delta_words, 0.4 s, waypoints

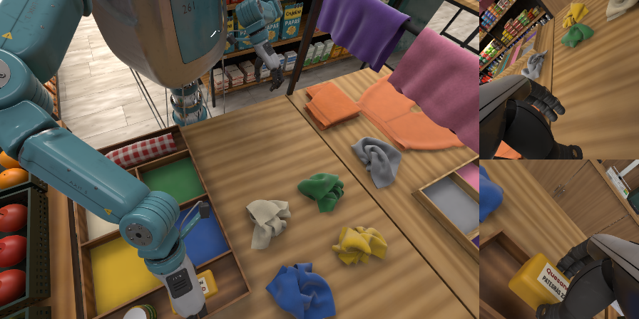R -77 530 5, -7 100 -3, 43 0 -90, 44, tips 15 16 124, 21 75 125, 4 75 125. L 114 507 649, 0 100 0, -76 0 65, 49, tips 15 -15 124, 21 -79 125, 4 -79 125. Base. Camera 1379, 3 85 53, 100 -4 0

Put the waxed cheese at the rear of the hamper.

R down 6 near 2 tipaway 0 close 15t500522496i500486497m500492498 L up 1 tipaway 0 open 1t500501500i500500500m500500500 B499500499
